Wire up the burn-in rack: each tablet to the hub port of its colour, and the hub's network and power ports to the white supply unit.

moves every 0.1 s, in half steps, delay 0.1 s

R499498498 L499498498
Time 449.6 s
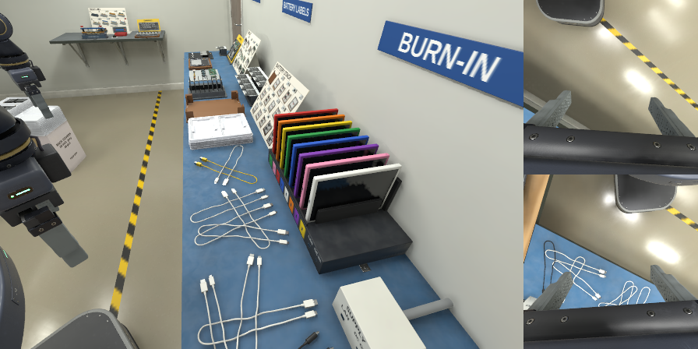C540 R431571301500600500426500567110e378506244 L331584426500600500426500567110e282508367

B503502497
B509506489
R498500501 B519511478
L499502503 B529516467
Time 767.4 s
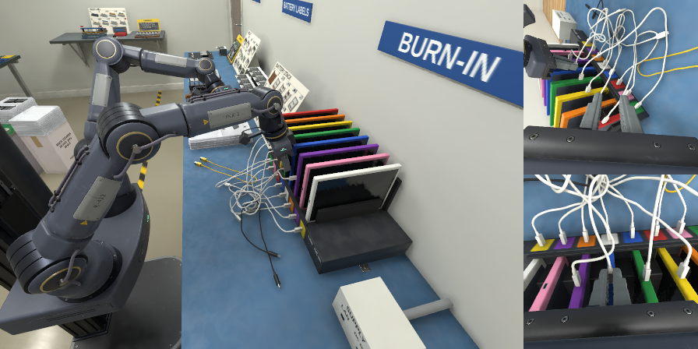C540 R521615396531595507477500597006e438558348 L481603442551561440460579547024e373554471

R496498498499500503515
R496498498499500503510
hold
hold
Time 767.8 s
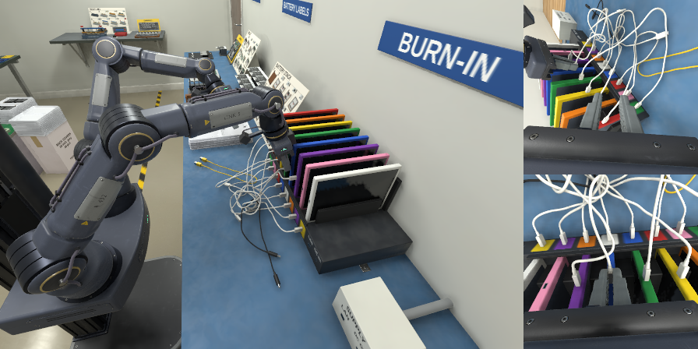C540 R521615396530595507477500597006e438558349 L481603442551561440460579547024e373554471

hold
hold
R498496497
R495482496
R492464495
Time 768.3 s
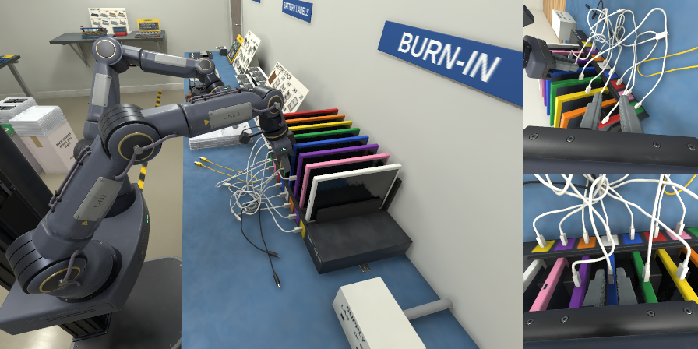C540 R521615396530595507477500597016e438558348 L481603442551561440460579547024e373554471

R486458493
R480464491
R471478488500508500500
R461488484502516499500
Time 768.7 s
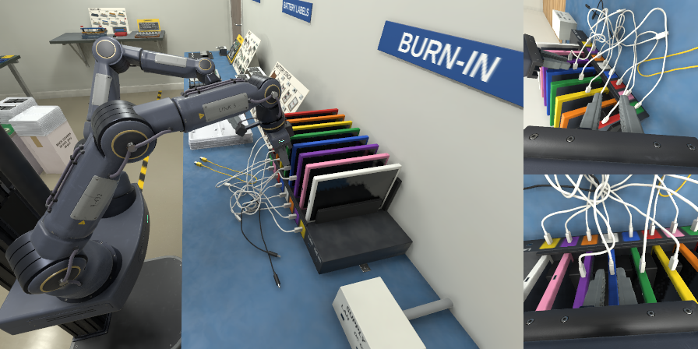C540 R518608395530595507477500597016e436556347 L481603442551561440460579547024e373554471

R451494479501526497500
R446496475499532498500
R446498475500534500500
R452498476502536499500
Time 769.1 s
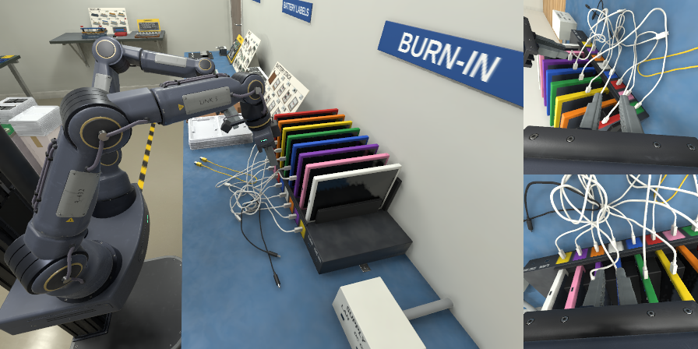C540 R509606392532595502494500600016e427548344 L481603442551561440460579547024e373554471

R454500477499534498500
R458504479499532498500
R460512483500530500500
R461518480500530500500
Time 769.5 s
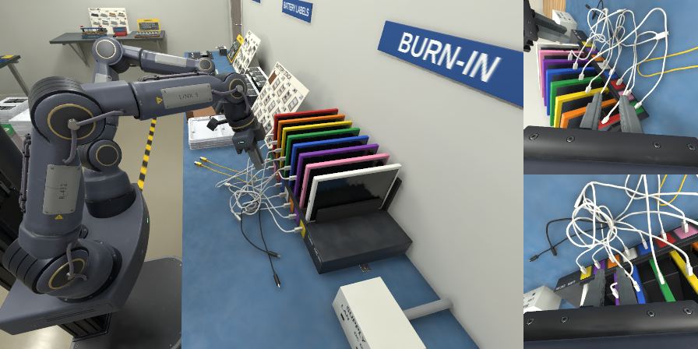C540 R498607387533594493522500597016e417543343 L481603442551561440460579547024e373554472

R462526482499532498500
R463530483499532498500e476496515
R466536484500530500500
R468540483500530500500
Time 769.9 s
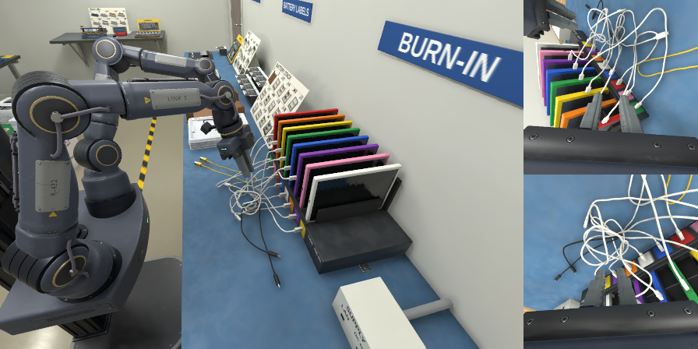C540 R491612384531594486542500591016e413542344 L481603442551561440460579547024e373554472

R469540482500528500500
R473538484500526500500
R477538486500522500500
R482538490500520500500
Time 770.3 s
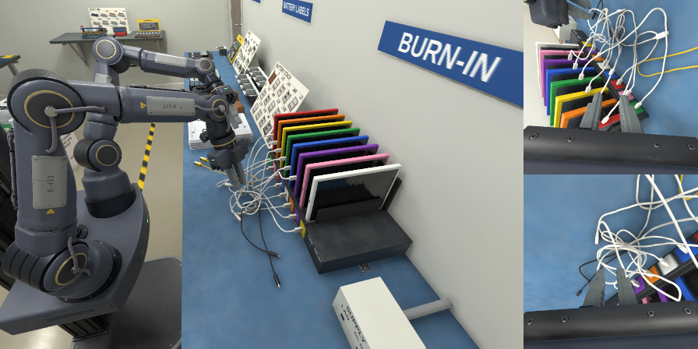C540 R485621381528594480560500580016e410542347 L481603442551561440460579547024e373554471

R485542491500518500500
R486546490500516500500
R489550490500514500500
R492550491500512500500
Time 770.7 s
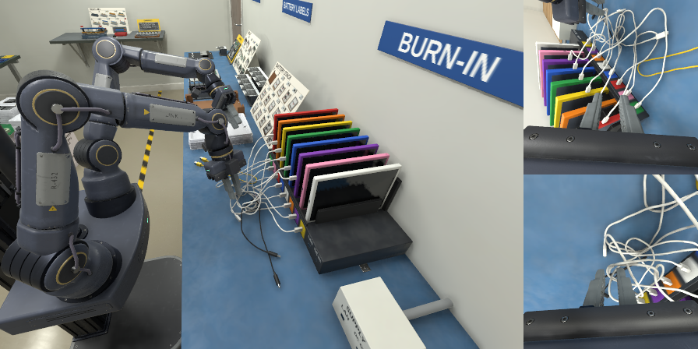C540 R482631379525594476571500571016e410543350 L481603442551561440460579547024e373554471

R495540492500510500500
R497528492500506500500
R497514495
hold
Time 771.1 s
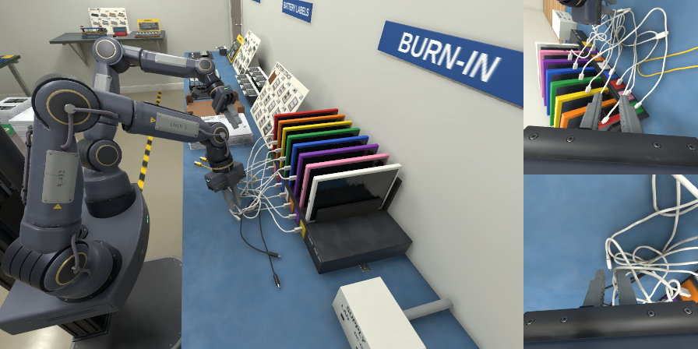C540 R481640378523594474576500565016e412546354 L481603442551561440460579547024e373554471

R499498498
hold
hold
hold
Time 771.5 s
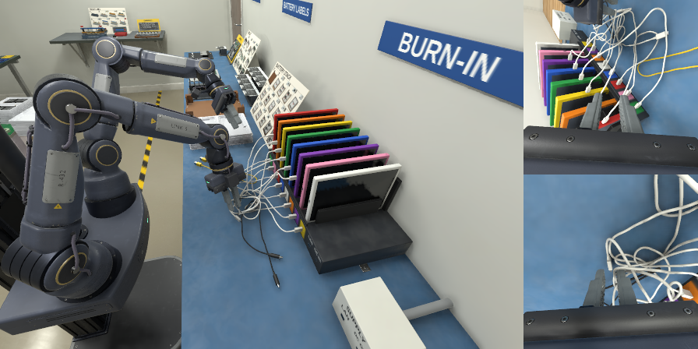C540 R481640378523594474576500565016e412546355 L481603442551561440460579547024e373554471

R495496496500498500495
R493494493499494498500
R489492490498492497494
R487494487498492497495
R487498487495496496497
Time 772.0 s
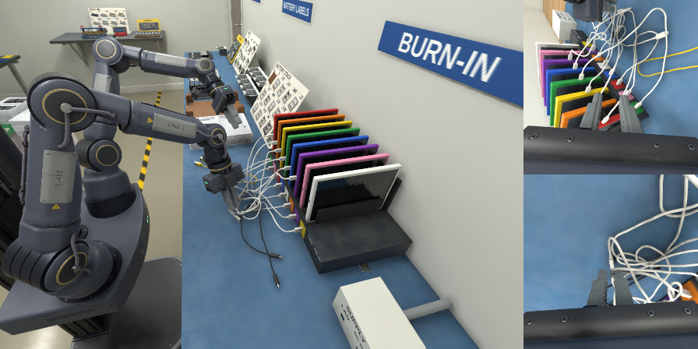C540 R480639377525593474573500568010e410544353 L481603442551561440460579547024e373554471

R488504489495500496500
R488508489495500496500
R489512486495500496500
R492514491492500495500
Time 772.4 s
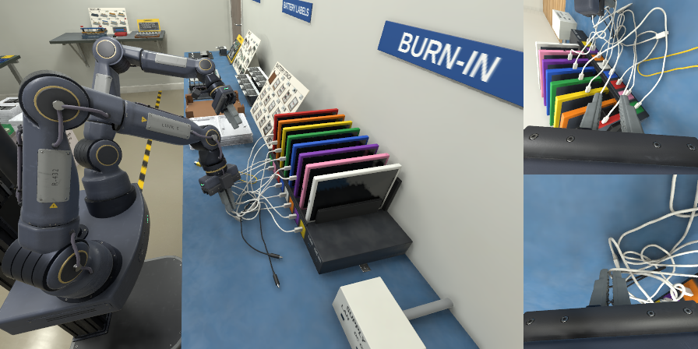C540 R479640375529592472572499569005e407544353 L481603442551561440460579547024e373554471

R494518494492500495503
R497520495493500497500
R497518495494500499506
R501512497
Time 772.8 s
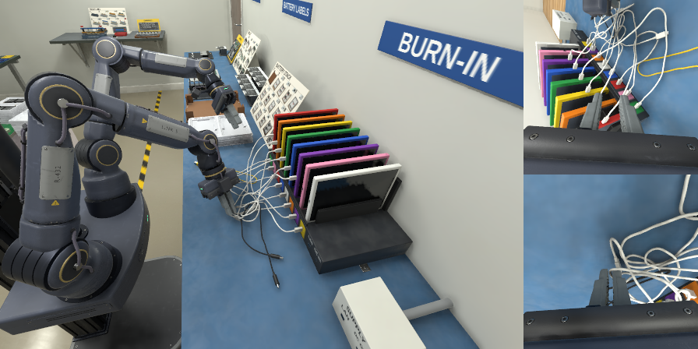C540 R479644374532589468572499570007e406546358 L481603442551561440460579547024e373554471

R507506503500500500504
R509504506
R509502506500500500500
R508502505
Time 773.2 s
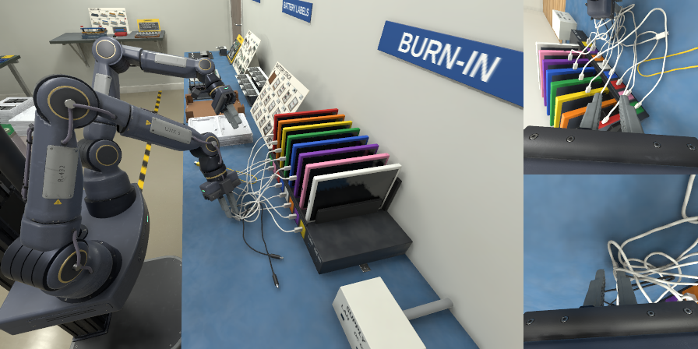C540 R480646375533588467572500569015e407547360 L481603442551561440460579547024e373554471

R507500503
R504500500
R502500499
hold
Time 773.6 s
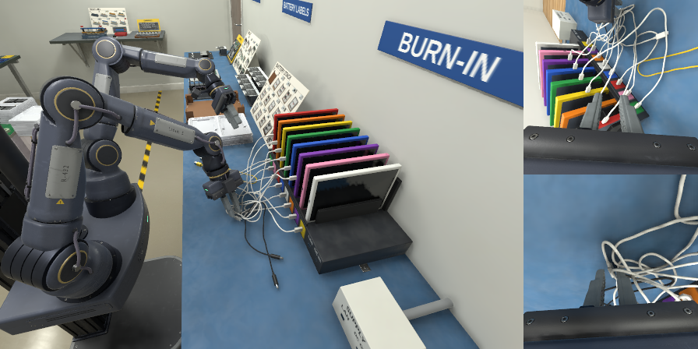C540 R481646376532588466572500569015e409548361 L481603442551561440460579547024e373554471

hold
hold
hold
hold
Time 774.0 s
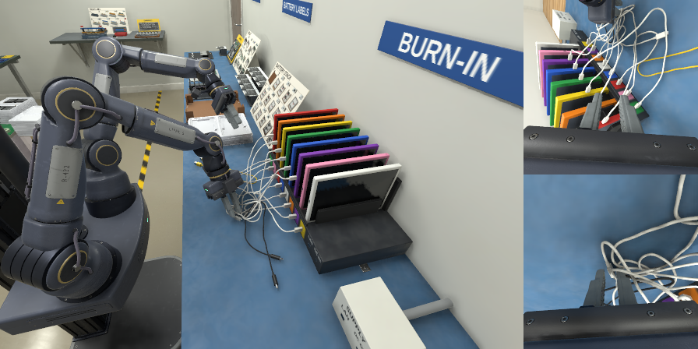C540 R482646376533588466572500569015e409548361 L481603442551561440460579547024e373554471

hold
hold
hold
hold
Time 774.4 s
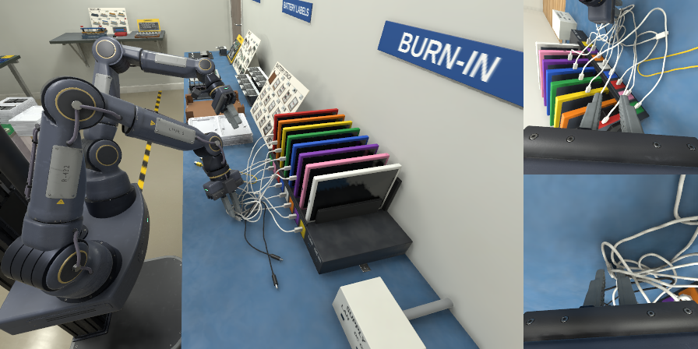C540 R482646376533588466572500569015e409548361 L481603442551561440460579547024e373554471

hold
hold
hold
hold
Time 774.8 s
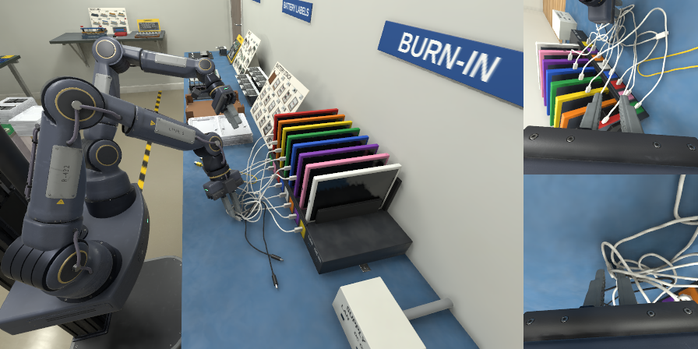C540 R482646376533588466572500569015e409548361 L481603442551561440460579547024e373554471

hold
hold
hold
hold
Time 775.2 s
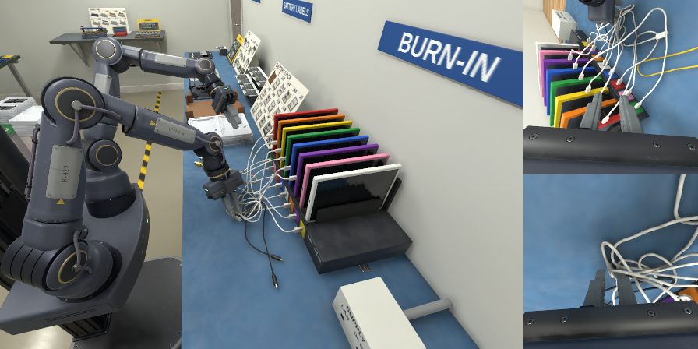C540 R482646376533588466572500569015e409548361 L481603442551561440460579547024e373554471

hold
hold
hold
hold
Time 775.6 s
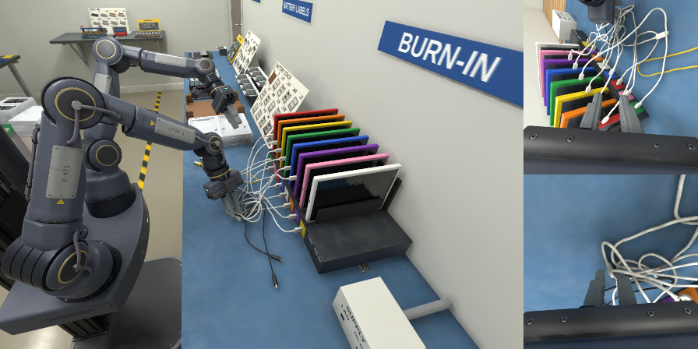C540 R482646376533588466572500569015e409548361 L481603442551561440460579547024e373554471

hold
hold
hold
hold
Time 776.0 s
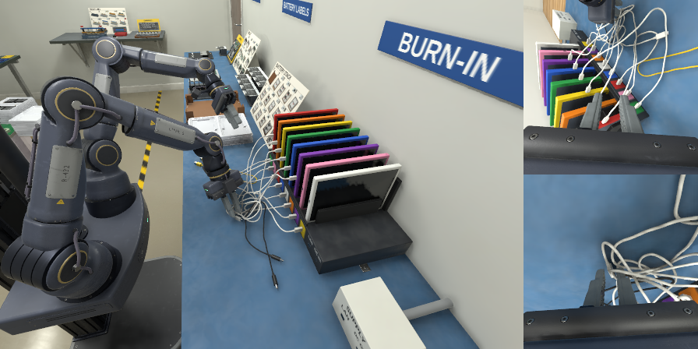C540 R482646376533588466572500569015e409548361 L481603442551561440460579547024e373554471

hold
hold
hold
hold
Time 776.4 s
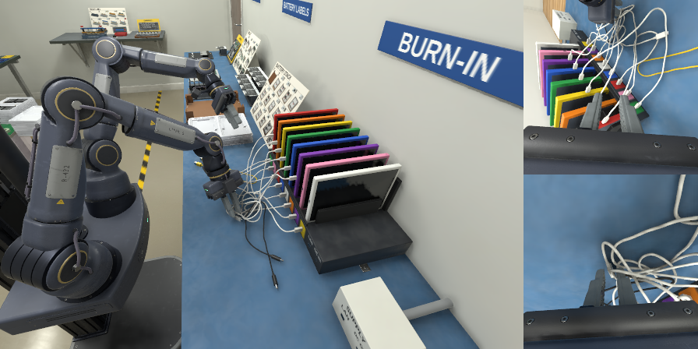C540 R482646376533588466572500569015e409548361 L481603442551561440460579547024e373554471

hold
hold
hold
hold
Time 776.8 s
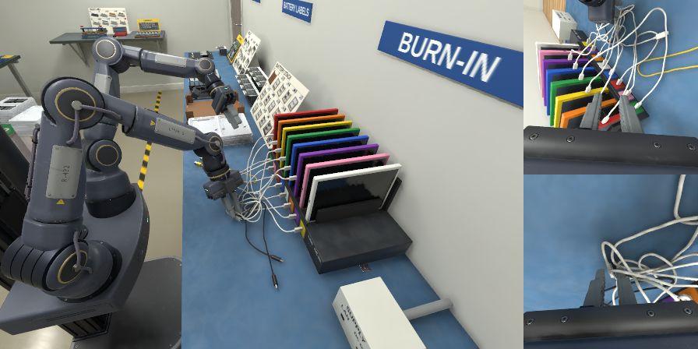C540 R482646376533588466572500569015e409548361 L481603442551561440460579547024e373554471

hold
R499496498
R500492500
R501488502
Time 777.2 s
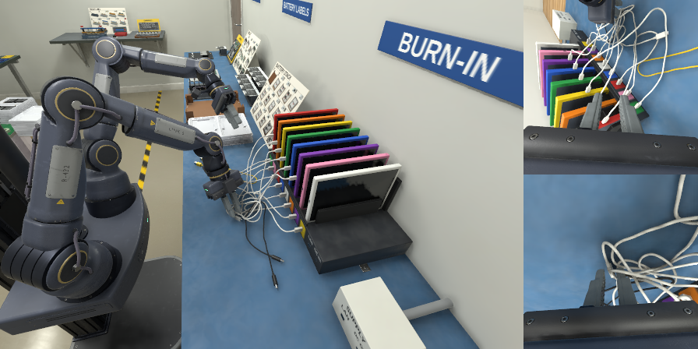C540 R482646376532588466572500569015e409548361 L481603442551561440460579547024e373554471

R499482503
R499478503
R498476504
R498472504
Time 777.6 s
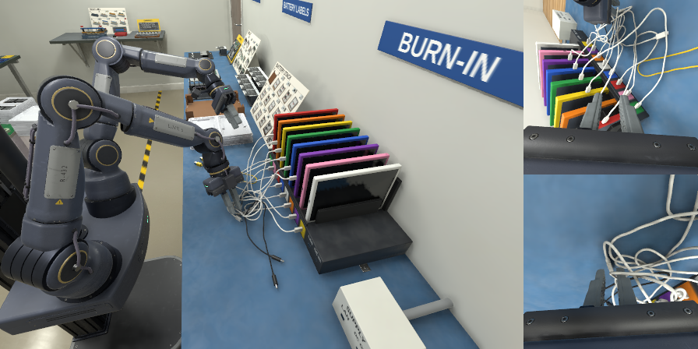C540 R482643377533588467572500570015e408547360 L481603442551561440460579547024e373554471

R496468505500500500496
R492468503
R488472500500500500494
R488480496
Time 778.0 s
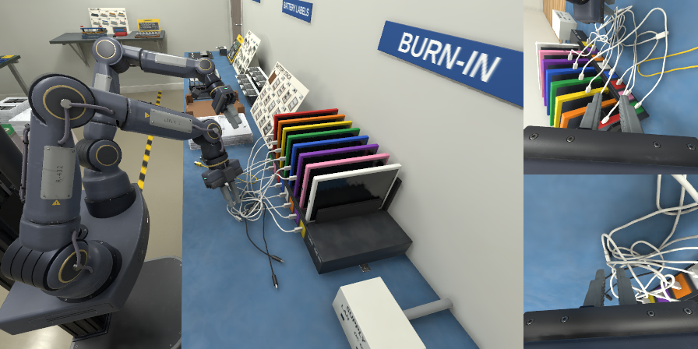C540 R481636378532588466572500569011e406546358 L481603442551561440460579547024e373554471

R487490491
R485494488
R484496486
R486496485
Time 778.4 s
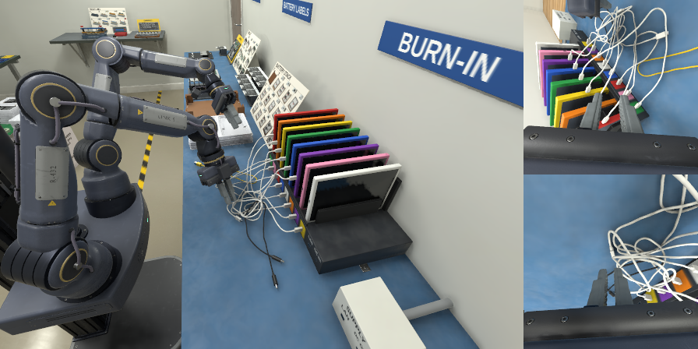C540 R478634377533588467572500570009e403543355 L481603442551561440460579547024e373554471

R489498486500500500503
R492498488500500500503
R495498489500500500503
R497498492500500500495
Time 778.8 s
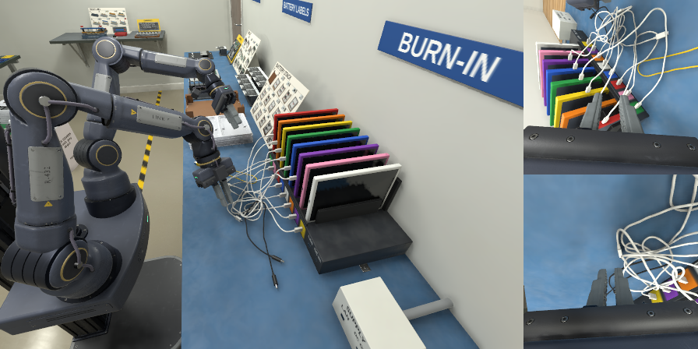C540 R476633375533588467572500570012e402542353 L481603442551561440460579547024e373554472

R498498497
hold
hold
hold
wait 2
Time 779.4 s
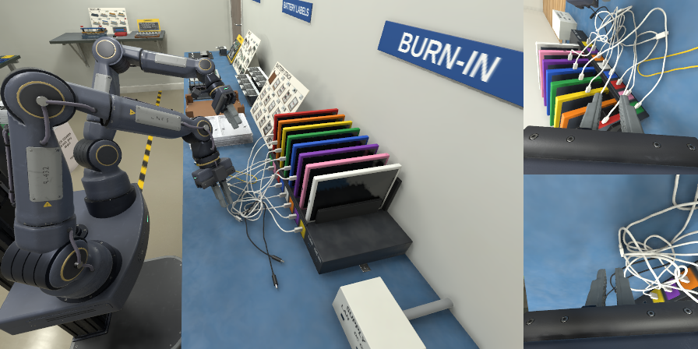C540 R476633374532588466572500570012e402542353 L481603442551561440460579547024e373554472

hold
hold
hold
R499504498500498500500
R498508497500494500500
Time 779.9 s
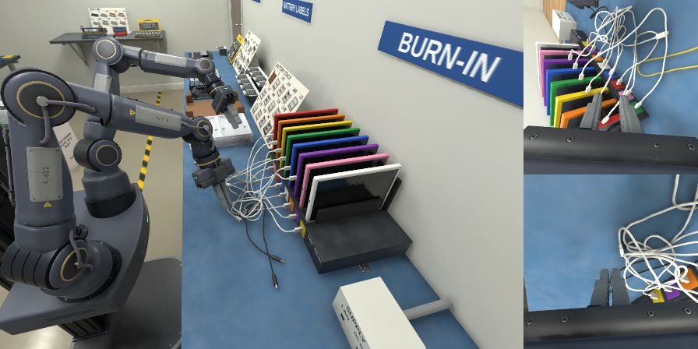C540 R476634374533588467571500570004e402542353 L481603442551561440460579547024e373554471

R498516497500490500500
R498522497502486499500
R501524497502488499500
R502524496500492500500
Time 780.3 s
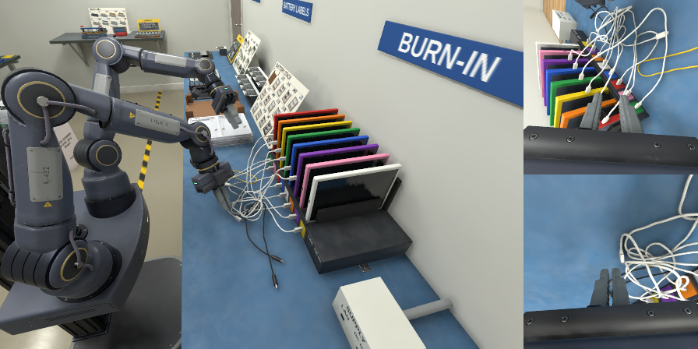C540 R476637374535588469566500575004e402542353 L481603442551561440460579547024e373554471

R504524495500496500500
R506524491500498500500
R507522493
R508518497
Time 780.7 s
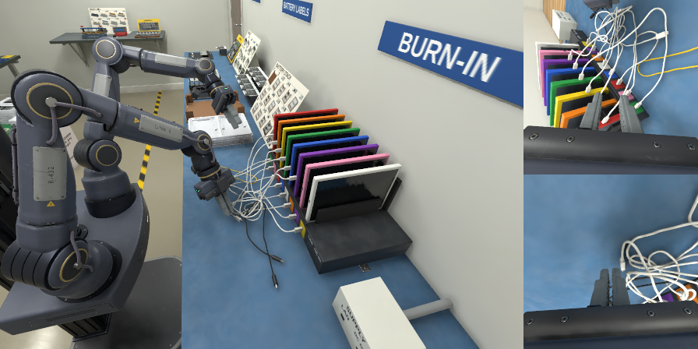C540 R477643373536588470564500577004e404543354 L481603442551561440460579547024e373554471

R508512502
R508506505502500499504
R509502506
R507500507500500500507
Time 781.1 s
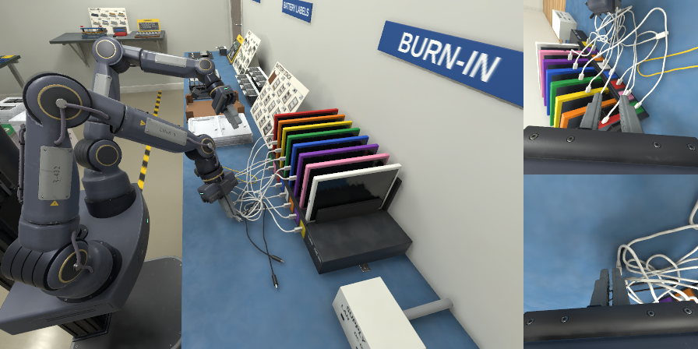C540 R479645374536588470564500577004e406545357 L481603442551561440460579547024e373554471

R507500507
R506500506500500500505
R504502502
R503502501
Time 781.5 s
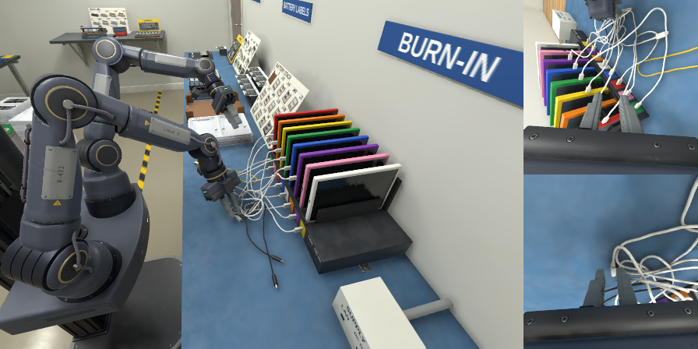C540 R481646376536588470564500577016e407546358 L481603442551561440460579547024e373554471

hold
hold
hold
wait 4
R502502496499504503503
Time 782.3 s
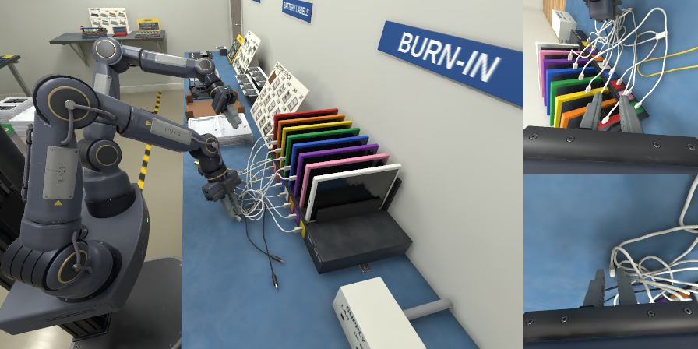C540 R481646376536588470564500577016e408547359 L481603442551561440460579547024e373554471

R507502493500506507503
R511504491501508509503
R511506491501508509503
R506508494498506508497
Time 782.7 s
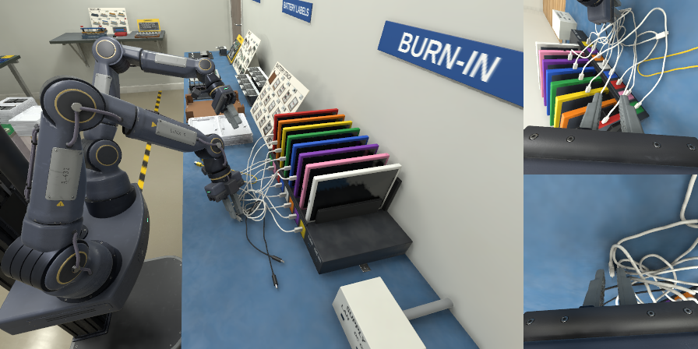C540 R483647375530590469567503574019e413548359 L481603442551561440460579547024e373554471

R504506495497502507500
R501508494499500506500
R500508496
R500508496499500503505
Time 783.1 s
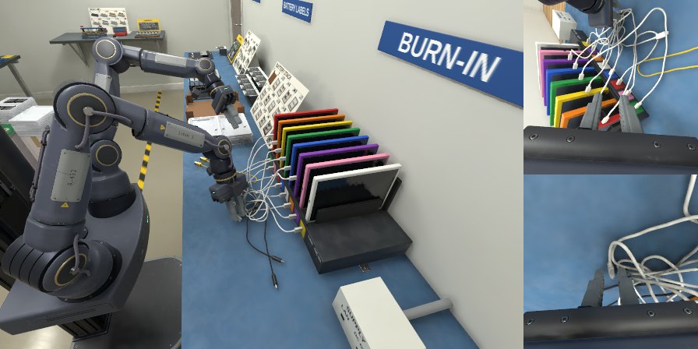C540 R484648374525591467568508573019e415549359 L481603442551561440460579547024e373554471

hold
R496504498
R494504502
hold
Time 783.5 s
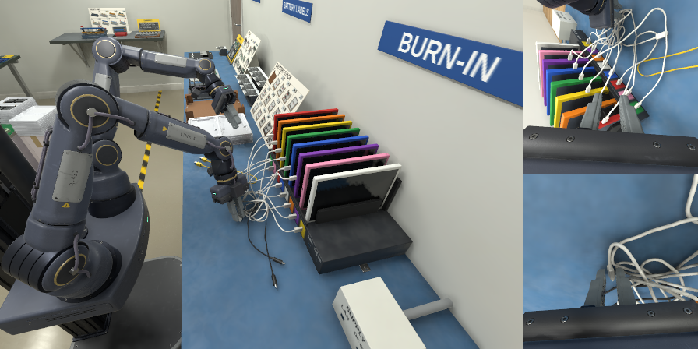C540 R484649374525591467568508573014e416550360 L481603442551561440460579547024e373554471

R494504502
hold
R494504502500500500494
hold
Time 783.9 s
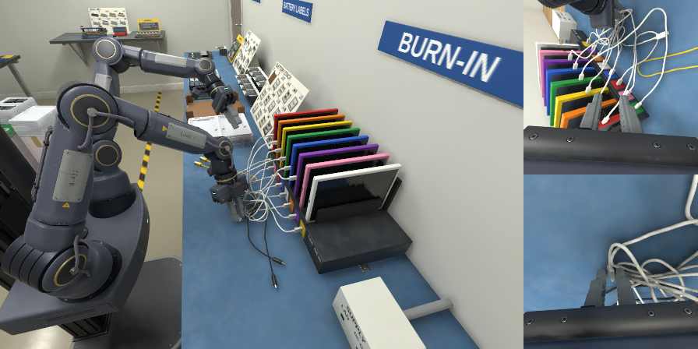C540 R484649374525591466568508573014e415550360 L481603442551561440460579547024e373554471

hold
hold
R493502497499500503497
hold
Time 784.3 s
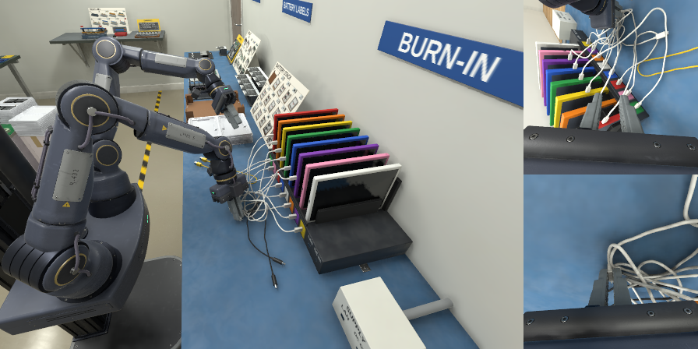C540 R484649375526591466568508573007e415550360 L481603442551561440460579547024e373554471

R494504499501500502500
hold
hold
R497494492
R500486486
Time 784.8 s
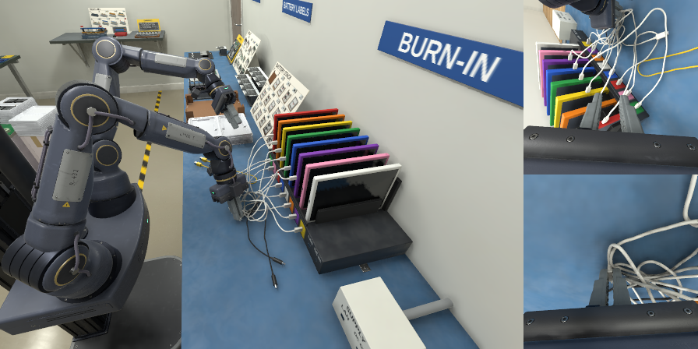C540 R484649375525591466569508572006e415550360 L481603442551561440460579547024e373554471

R508476476501498502500
R513466468
R516458454502492499500
R518454443504486495500
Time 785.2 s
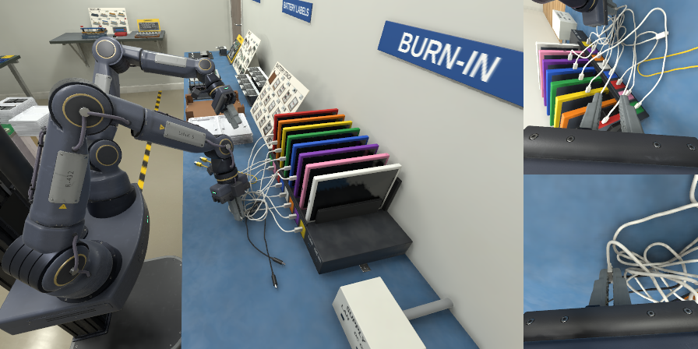C540 R485645371524591467568508573006e415548356 L481603442551561440460579547024e373554471

R522448438504482495500
R523446443505478497500
R521448451503476498500
R520446457503476498500 L500498493
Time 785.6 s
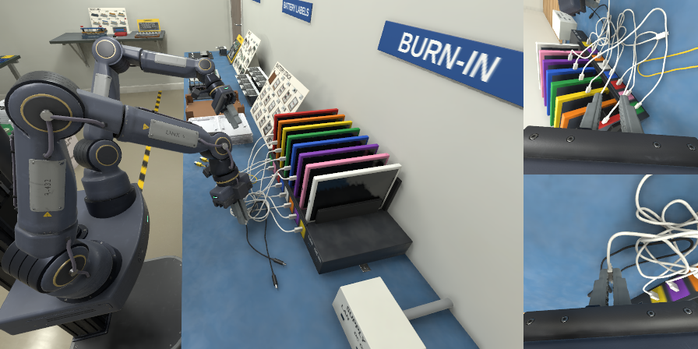C540 R490634359531591474558504582006e413541341 L481603442551561440460579547024e373554471

R521446465503474498500 L503498486
R526444467503470498500 L508496478500502500500
R531448471502468499500 L511494469
R535452477502468499500 L514494463500502500500
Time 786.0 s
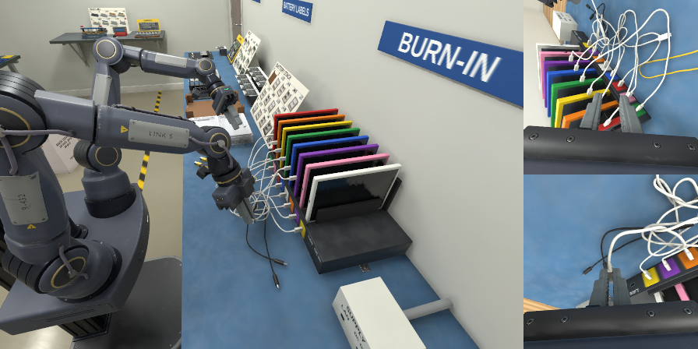C540 R495623351537592483540501592006e410538327 L482603439551561440460579547024e374554471

R536458486502468499500 L516494459500504500500
R536466496502468499500 L520494457500504500500
R538476507502466499500 L520496454500504500500
R546482516500464500500 L519496452
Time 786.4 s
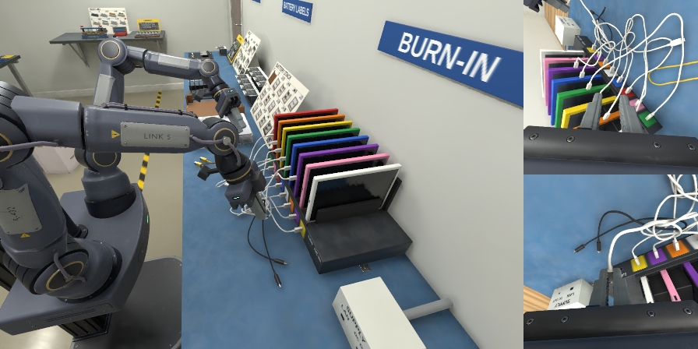C540 R503614348540592493517500599006e412538320 L486602431549561438461579548024e379555471

R553488523499466498500 L518496458500504500500
R558490527501468497500 L516494459
R553494528502474499500 L513496465502502499500
R547496525500480500500 L509496470502502499500
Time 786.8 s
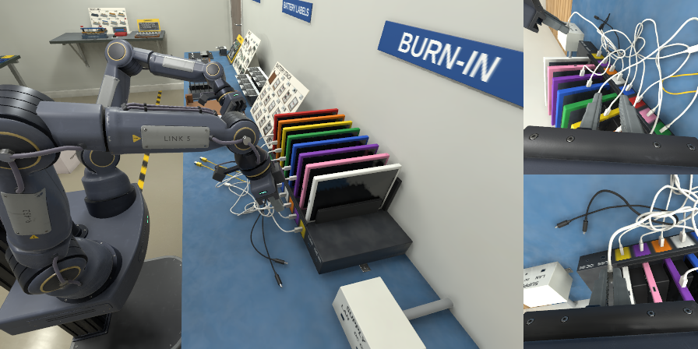C540 R514611353540591503491500600006e420541321 L490601422547562437462579549024e385555469

R542508521500484500500 L504496481
R540518517502488499500 L501496490
R530520514502494499500
R521516510500496500500
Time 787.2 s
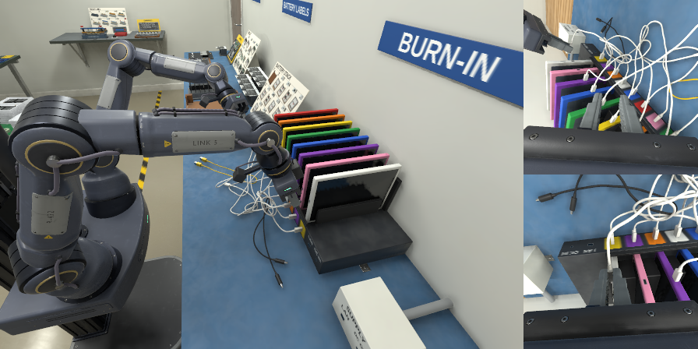C540 R525614358539592509478500598006e430547325 L492601417547562437463578550024e387555468

R509508503
hold
hold
hold
